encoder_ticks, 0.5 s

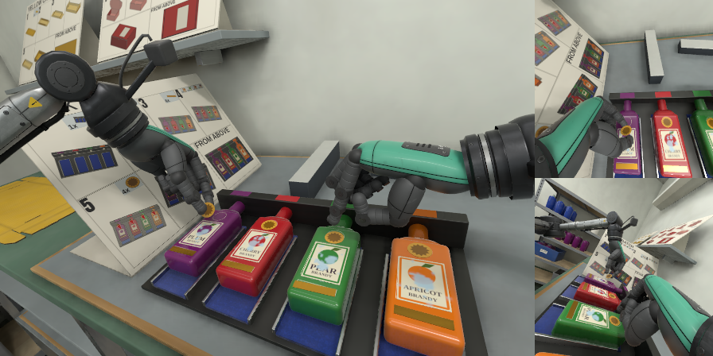R joints 121 39 -92 105 -34 27 142, 500 112 87, -8 62 -78, 21 78 59, 0, tips 21 44 80, 17 48 125, 6 44 75, -10 40 67, -22 39 60. L joints 142 86 -91 115 -79 91 -116, 481 310 94, -15 -46 -87, -88 -35 33, 7, tips 15 -31 124, 15 -64 125, 6 -43 70, -10 -41 62, -21 -40 56. Torso joints 91. Base. Head 29 7. Camera 244 44 273, 77 47 -42, 45 -88 -17
3421,2486,1005,3242,1662,2353,3664,0,21,44,80,17,48,125,6,44,75,-10,40,67,-22,39,60,3668,3022,1011,3355,1150,3082,731,7,15,-31,124,15,-64,125,6,-43,70,-10,-41,62,-21,-40,56,91,0,0,2048,2373,2127

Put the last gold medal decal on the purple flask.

3421,2486,1005,3242,1662,2353,3664,0,21,45,81,17,49,125,6,44,75,-10,40,67,-22,39,60,3673,3032,1021,3374,1159,3094,743,62,15,2,125,17,-111,120,6,-44,74,-10,-41,65,-21,-40,58,91,0,0,2048,2373,2128
